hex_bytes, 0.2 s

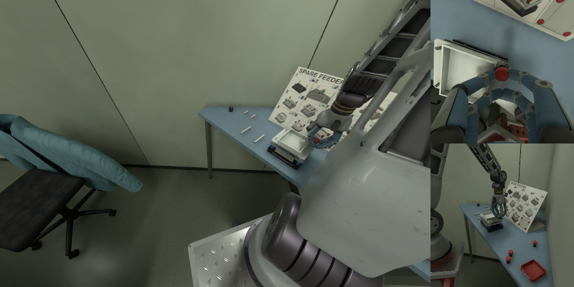R 404 413 396, 0 100 0, 89 0 -45, 19, tips 18 -18 147, 18 18 146, -18 6 142, -18 -6 142. Base. Camera 527, 0 73 69, 100 0 0

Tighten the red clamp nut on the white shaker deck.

8187A37FD7FF804D43F6C800800800800800800800800800800800800800800800
